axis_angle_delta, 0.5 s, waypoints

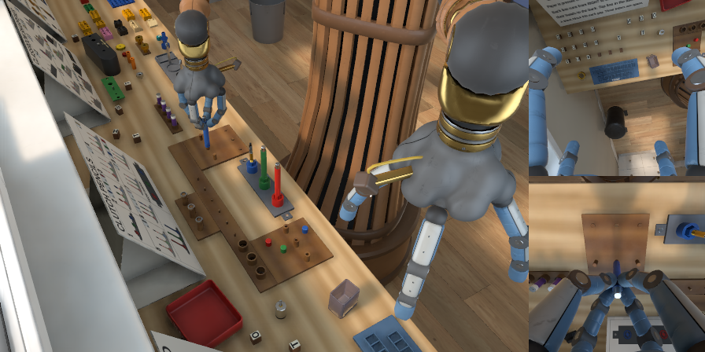R 410 -296 115, 0 0 -100, 98 19 0, 10, tips 0 -14 179, 15 0 179, 0 16 179, -15 0 179. L 849 358 480, 0 0 -100, 0 -100 0, 195, tips 0 110 179, 110 0 179, 0 -110 179, -110 0 179. Camera 1302 361 1020, -61 -33 -72, -45 89 -2

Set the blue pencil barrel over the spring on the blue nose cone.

right position: 0.1 0.8 4.9; rotation: 0.00 0.00 1.00 34.2; gripper: 0.0; thumb: 0.0 1.5 -0.8; index: -2.0 0.0 -1.3; middle: 0.0 -2.2 -1.3; ring: 2.1 0.0 -1.3
left position: 0.0 0.0 0.0; rotation: -0.25 -0.97 -0.03 0.1
